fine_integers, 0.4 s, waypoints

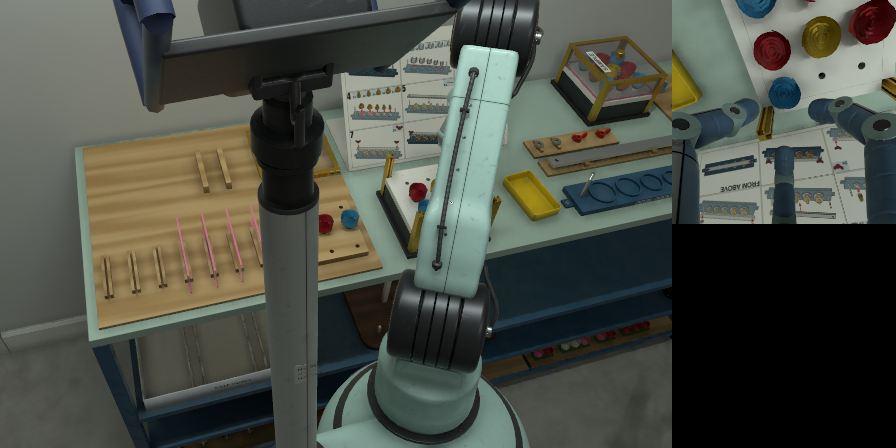R 446 -305 173, 0 0 -100, 72 69 0, 46, tips 0 -31 146, 26 15 147, -26 16 147. Base. Camera -389 317 1030, 60 -26 -75, -32 -94 7
44627,-30506,17305,12293,28899,-15,4554,0,-3100,14646,2638,1542,14665,-2648,1563,14696,0,0,0

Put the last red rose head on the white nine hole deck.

42909,-16664,17590,12297,28913,-4,4578,0,-3115,14645,2750,1549,14666,-2664,1583,14691,1,-13,0
